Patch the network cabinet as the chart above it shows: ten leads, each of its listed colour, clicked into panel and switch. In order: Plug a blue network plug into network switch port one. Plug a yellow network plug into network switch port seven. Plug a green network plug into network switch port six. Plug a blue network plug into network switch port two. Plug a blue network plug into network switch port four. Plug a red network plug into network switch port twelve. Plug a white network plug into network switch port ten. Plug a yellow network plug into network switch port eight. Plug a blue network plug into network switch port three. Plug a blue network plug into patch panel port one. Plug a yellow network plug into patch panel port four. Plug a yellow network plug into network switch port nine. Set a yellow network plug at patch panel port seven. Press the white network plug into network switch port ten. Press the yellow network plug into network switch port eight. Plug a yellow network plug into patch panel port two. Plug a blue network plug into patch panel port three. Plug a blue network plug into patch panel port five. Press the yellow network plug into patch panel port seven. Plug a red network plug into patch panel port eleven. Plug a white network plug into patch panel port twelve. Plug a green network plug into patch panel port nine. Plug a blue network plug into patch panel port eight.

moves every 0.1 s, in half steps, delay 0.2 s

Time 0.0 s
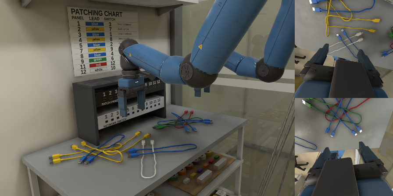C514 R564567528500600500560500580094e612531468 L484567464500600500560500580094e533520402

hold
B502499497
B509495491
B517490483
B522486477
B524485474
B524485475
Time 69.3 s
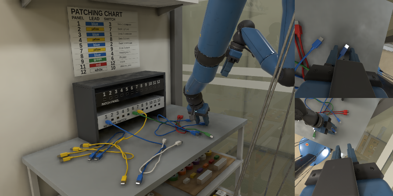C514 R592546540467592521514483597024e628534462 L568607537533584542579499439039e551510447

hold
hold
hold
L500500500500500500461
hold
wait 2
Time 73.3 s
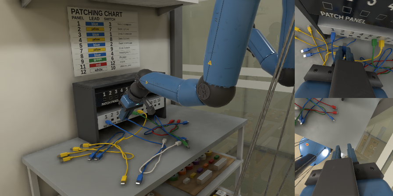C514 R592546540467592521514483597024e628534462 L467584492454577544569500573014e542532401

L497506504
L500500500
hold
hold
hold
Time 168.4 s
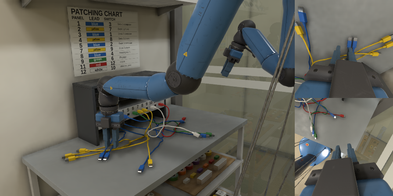C514 R593546539467592521514483597024e628534461 L462599459499600496403500524024e522525411

L488524518500492502500
L493526507500496502500
L498524500
L500520498
L500510498
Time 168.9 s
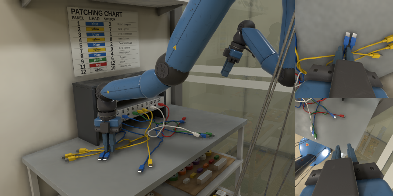C514 R592546539467592521514483597024e628534461 L459607464499600496402500518014e517520417

hold
hold
L502500500500500500540
L500500500500500500540
L500500500500500500540
L500498500500500500540
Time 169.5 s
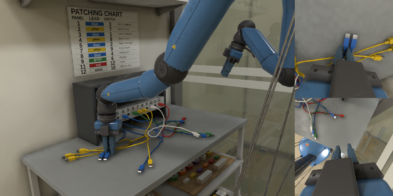C514 R592546539467592521514483597024e628534461 L460608463499600496402500518014e516520417

L500500500500500500540
L500500500500500500540
L500500500500500500535
hold
hold
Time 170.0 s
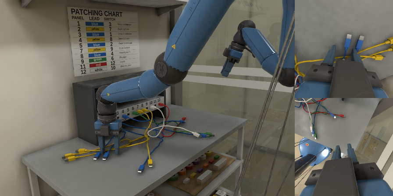C514 R593546539467592521514483597024e628534461 L459608464499600496402500518054e516520417

hold
hold
hold
hold
L498498500
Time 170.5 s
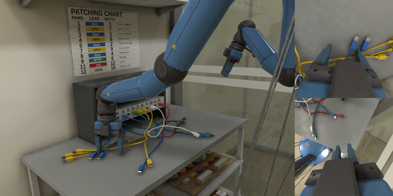C514 R593546539467592521514483597024e628534461 L459608464499600496402500518078e516520417

L496498500
L496500500
L496500500
L496500500
L494500501
hold
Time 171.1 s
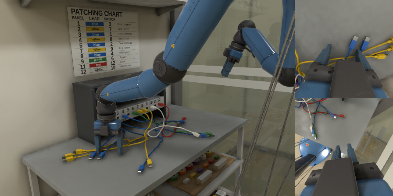C514 R593546539467592521514483597024e628534461 L459608464499600496402500518078e515519418

hold
hold
hold
hold
L502474500500500500460
L502446500498504500460
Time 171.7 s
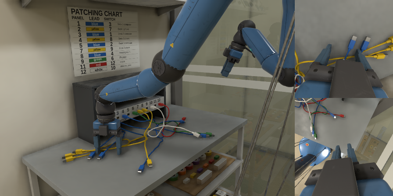C514 R593546539467592521514483597024e628534461 L458608464499600496402500518078e515519418

L500426500490520501460
L496420498480536504460
L487450493479540507468
L478488488483534506500
L482516488488518503500
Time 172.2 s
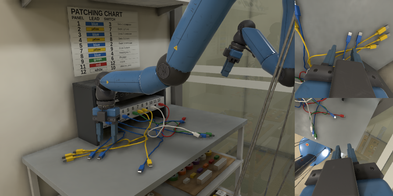C514 R593546539467592521514483597024e628534461 L457592464495599488407499536038e518521418

L491528491
L498520496500502500500
hold
hold
hold
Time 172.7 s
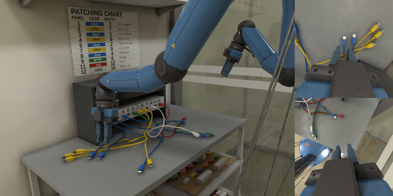C514 R592546539467592521514483597024e628534461 L454596461491598482412500547024e516519419

hold
L498518496498502502505
L497536490496504502500
L497540490
L497538492498502502500
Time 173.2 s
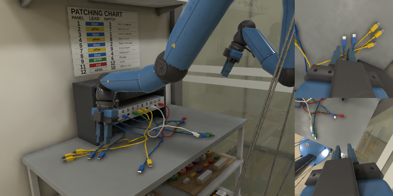C514 R593546539467592521514483597024e628534461 L454598461490598481412500548024e516519420

L497532492
L497524494
L498512498
hold
L500500500
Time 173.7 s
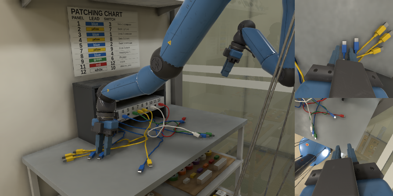C514 R592546539467592521514483597024e628534461 L453607459488597480413500549029e513516422

hold
L500500500500500500471
hold
hold
hold
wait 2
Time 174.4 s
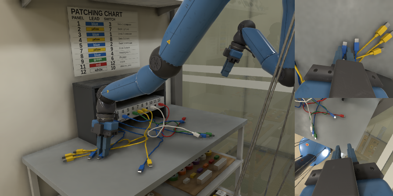C514 R592546539467592521514483597024e628534461 L453608459488597480413500549014e513516422

hold
hold
L502472498
L502442498500506500500
L504426502498524500500
L507418505496544502500
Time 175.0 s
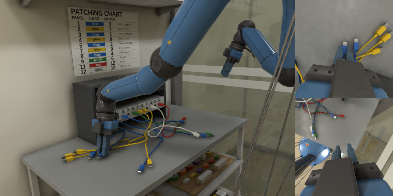C514 R592546539467592521514483597024e628534461 L453603459488597480413500550014e516519419

L510424515496556502500
L513436527496560502500
L516448534496562502500
L521458538497562504500
L523466542497560504500
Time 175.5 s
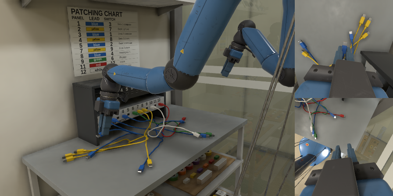C514 R593546539467592521514483597024e628534461 L456583463478596486445499583014e525525414

L527474543498560504500
L526482547500560504500
L526486549500562504500
L529492553500562504500
L527496555501560506500
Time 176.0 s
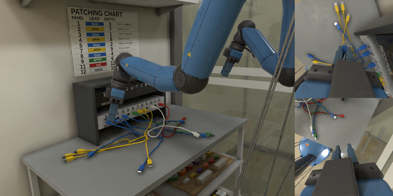C514 R593546539467592521514483597024e628534461 L462576476469595500501500600014e531527413

L529502559502560504500
L529508561502558504500
L523522560502554504500
L517536554502544502500
L505540538502526502500
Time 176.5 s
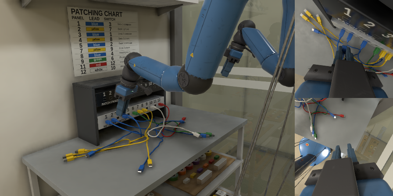C514 R593546539467592521514483597024e628534461 L471578493471593521559501580014e533527415

L494536519
L495522507
hold
hold
hold
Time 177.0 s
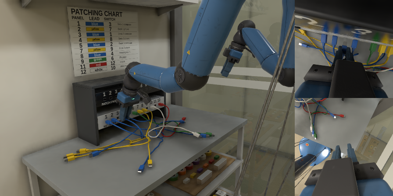C514 R592546539467592521514483597024e628534461 L471585499473593525568500573014e531525418

L495500505502500502500
L487502510504500502500
L485502510
L489500511
L489498511
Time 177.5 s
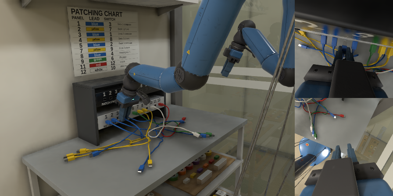C514 R593546539467592521514483597024e628534461 L469586500472592526568500573014e530525419

L489498511
L488498514
L486498514
hold
hold
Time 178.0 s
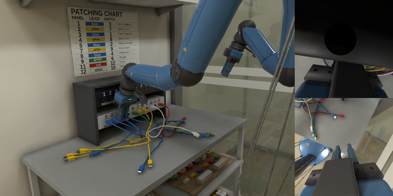C514 R593546539467592521514483597024e628534461 L467586502473593526568500573014e528522423

L498496502
L505496493
L507496493
hold
hold
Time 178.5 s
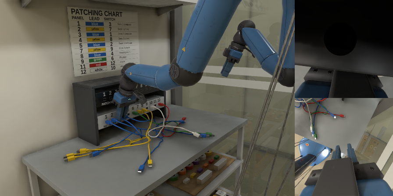C514 R592546539467592521514483597024e628534461 L466586503473592527568499573014e528523421

L505496495500502500515
L505496495500502500510
hold
hold
L503494496
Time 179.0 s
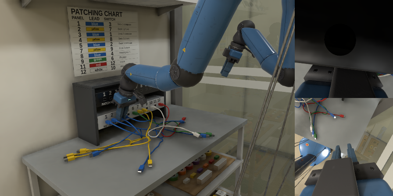C514 R592546539467592521514483597024e628534461 L467586502473592527569499572022e529523421

L505480491
L508464485500496500500
L502460466498478500500
L491466445498460498500
L480482436498450496500
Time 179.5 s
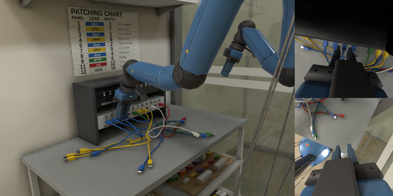C514 R592546539467592521514483597024e628534461 L468580499471592526566500575024e531526418

L474500437498444496500
L471512443498442496500
L472518449498442496500
L472520451500442496500
L474524451500442496500
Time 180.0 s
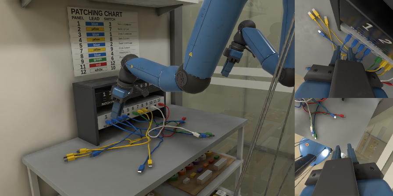C514 R593546539467592521514483597024e628534461 L462578483466594508521500598024e530526415

L470528449500442496500
L468532449502444496500
L468544453502448496500
L469550461500458498500
L477546477500476498500
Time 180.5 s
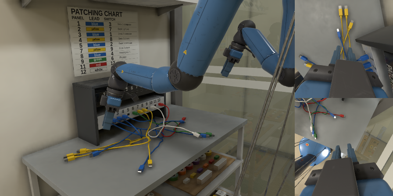C514 R593546539467592521514483597024e628534461 L453588468471595489462500593024e524524417

L487534491
L496518498
hold
hold
hold
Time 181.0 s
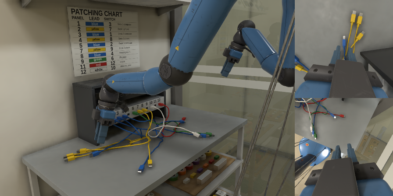C514 R592546539467592521514483597024e628534461 L449596464474595486452500588024e520521418

L489506491505494493492
L478514485510490485500
L474518481514488478500
L473518479514486478500
L471518479514488480500
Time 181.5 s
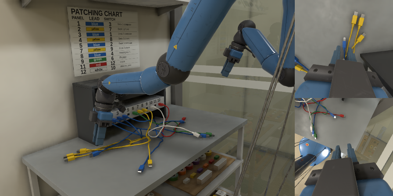C514 R593546539467592521514483597024e628534461 L446599462484598491447500585024e514518418

L473518479514488482500
L480522484510490487500
L489528491507494491500
L496524497
L500518500
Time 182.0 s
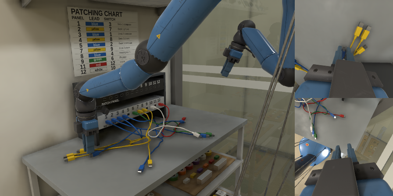C514 R592546539467592521514483597024e628534461 L440605457499600500439500579016e498507420

hold
hold
L502500500
hold
hold
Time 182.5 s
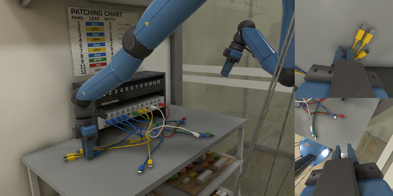C514 R592546539467592521514483597024e628534461 L440608457500600501439499579016e494501423

hold
R500502500 L500498500e513524490
R500510500e500510500 Le526546483
R502516500e500516500 Le528552483
R502520500e500522500 Le524552483
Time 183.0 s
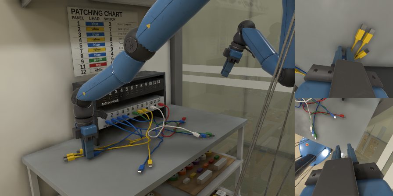C514 R592547539467592521514483597024e628535461 L440608457500600501439500579016e497506421

R500522500e500526500 Le522550485
R500524500e500528500 Le519548488
R500526500e500526500 Le515542490
R500524500e500524500 Le511536493
R500518500e500520500 Le507528495
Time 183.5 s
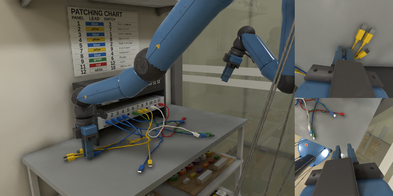C514 R593554539467592521514483597024e628542461 L440608457500600501439499579016e503520417

R500514500e500516500 Le504520498
R500508500e500510500 L500502500
hold
hold
hold
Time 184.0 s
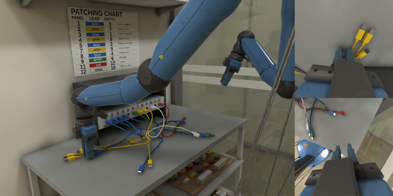C514 R592557539467592521514483597024e628546461 L440608457500600501439500579016e504525416

hold
L502504500
L502508500
L502506500500500498500
hold
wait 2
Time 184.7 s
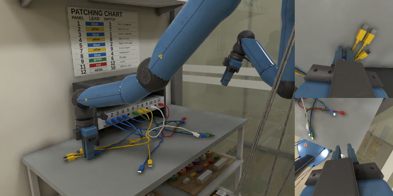C514 R593557539467592521514483597024e628546461 L440609457501600501439500579016e503524417

L500498500500500500484
hold
hold
L500500500
hold
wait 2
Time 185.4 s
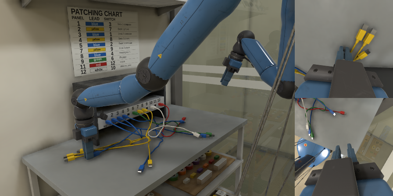C514 R593557539467592521514483597024e628546461 L440609457501600501439500579007e503524417

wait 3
L500502500
hold
hold
R484492484503502506500 L500474498500502502500
R464482468503504512500 L500446500502506504500
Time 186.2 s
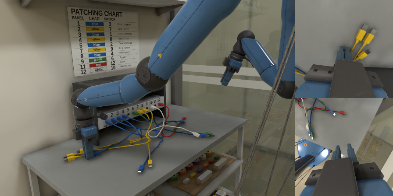C514 R593557539467592521514483597024e628546461 L440609457501600501439500579007e503524417

R445480458497506512500 L509432505505520509500
R432486450490506513500 L517428510510534517500
R419488443484506516500 L528430517515544522500
R410486438478510517500 L537438522517550524500
R406486437474512517500 L543446525521552524500
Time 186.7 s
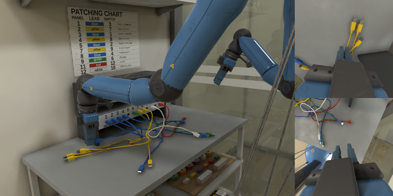C514 R574553525456588517523493597024e631545457 L444589460487598512465484592007e516534410

R406490435470514520500 L546454529525552521500
R405492431470514520500 L544458529528552517500
R405492431472516519500 L544460529530552515500
R403492431474518521500 L544462529532550512500
R401494433475518523500 L546464529531548508500
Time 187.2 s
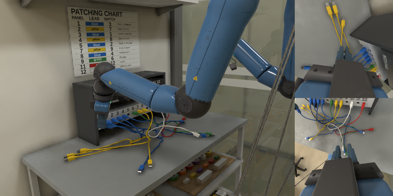C514 R550551509444583503534520592024e631546460 L455578467483590540511461591007e531542400

R402494437477518525500 L548464529532548502500
R402492439479520525500 L548464531532548498500
R400492439481520522500 L550464530532546494500
R398494440483518522500 L554464532531546492500
R404498441486516520500 L554464534529544488500
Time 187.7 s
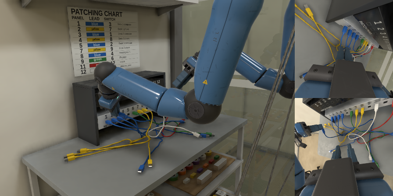C514 R523549491428570499544545578024e629546463 L469568475506572569548437561007e533543397

R411500446488512516500 L555462536524540485500
R427506462491508511500 L550464532518534486500
R448516482497504506500 L537472526513524490500
R467518494 L522482517507512493500
L511492509
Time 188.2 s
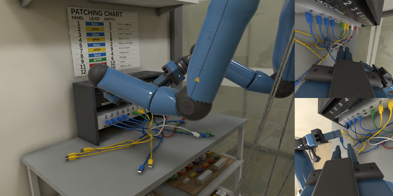C514 R500552479421561501545557568024e620546465 L483558485539554575556422527007e528541400

hold
L502498498500502500500
L500500498
hold
hold
